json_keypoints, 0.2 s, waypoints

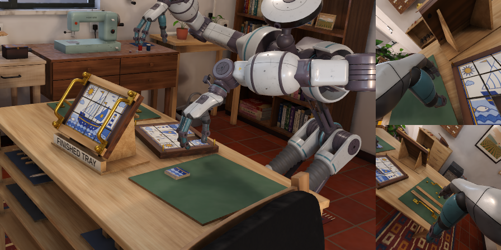R 560 -430 294, 0 0 -100, 98 21 0, 119, tips 21 -14 152, 30 130 154, 6 130 155. L 728 222 77, -1 3 -100, -98 -18 0, 68, tips 21 -14 153, 30 -102 155, 6 -102 155. Base. Camera 1640 1587 693, -51 -79 -32, -85 52 8
{"right": {"points": [559.7, -429.6, 414.1, 491.7, -444.2, 294.2, 627.7, -415.7, 294.0], "thumb": [21.3, -13.5, 151.9], "index": [29.9, 129.6, 153.6], "middle": [5.8, 130.3, 154.5]}, "left": {"points": [728.3, 217.4, 197.4, 684.5, 213.6, 77.5, 770.6, 229.6, 77.5], "thumb": [21.3, -14.0, 153.3], "index": [30.1, -102.0, 154.5], "middle": [5.5, -102.2, 155.0]}, "base": [0.0, 0.0, 0.000]}

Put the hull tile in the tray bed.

{"right": {"points": [559.6, -429.5, 414.3, 491.6, -444.2, 294.4, 627.6, -415.7, 294.2], "thumb": [21.3, -13.4, 152.0], "index": [30.0, 129.5, 153.6], "middle": [5.7, 130.2, 154.5]}, "left": {"points": [736.6, 228.4, 197.0, 692.8, 229.9, 76.9, 780.8, 232.2, 77.2], "thumb": [21.4, -14.4, 153.3], "index": [30.1, -101.9, 154.5], "middle": [5.5, -102.4, 155.0]}, "base": [0.0, 0.1, 0.000]}
